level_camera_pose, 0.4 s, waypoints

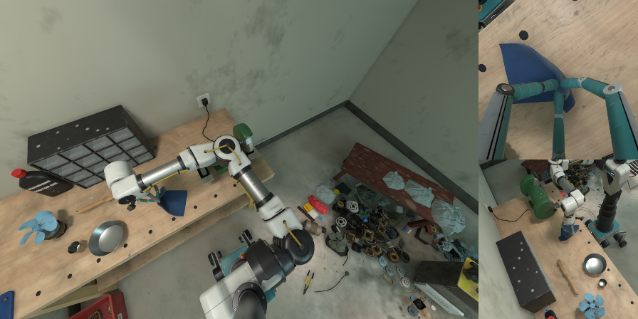R -400 815 232, 1 100 0, -83 1 56, 3, tips 0 -5 200, 8 6 200, -7 5 200. Camera 1786, 0 87 49, 100 0 0
R400704308501600500417501556003t500500500i500500500m500500500

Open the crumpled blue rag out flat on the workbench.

R387716300500600500417500556020t500520491i477486489m522486489
